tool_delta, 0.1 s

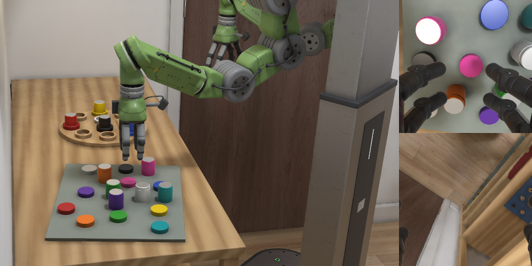R 118 662 2166, 0 100 0, -60 0 -80, 126, tips 18 -74 147, 18 74 147, -18 74 147, -18 -74 147. L -137 700 1539, 0 100 1, 20 1 -98, 40, tips 18 28 146, 18 -28 147, -18 -28 147, -18 28 147. Base. Camera 802, 2 39 92, 100 -5 0

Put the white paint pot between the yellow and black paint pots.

R500500500500500500500 L507555503499499496500t500500500i500500500m500500500r500500500 B500500500
